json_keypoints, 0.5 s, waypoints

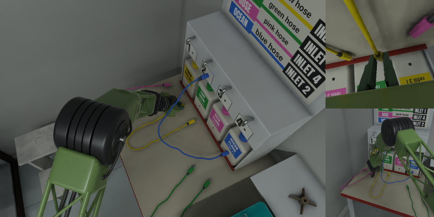R 1104 -16 31, 54 -44 -72, 63 78 0, 16. Base. Camera 557 -154 1015, 44 19 -88, 39 -92 -1
{"arm": {"points": [1038.7, 36.4, 116.7, 1092.4, -30.2, 30.6, 1115.2, -2.0, 30.7]}, "base": [0.0, 0.0, 0.000]}

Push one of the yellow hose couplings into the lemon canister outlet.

{"arm": {"points": [1085.3, 101.9, 157.6, 1140.1, 37.9, 71.6, 1153.9, 52.8, 71.6]}, "base": [0.0, 0.1, 0.000]}
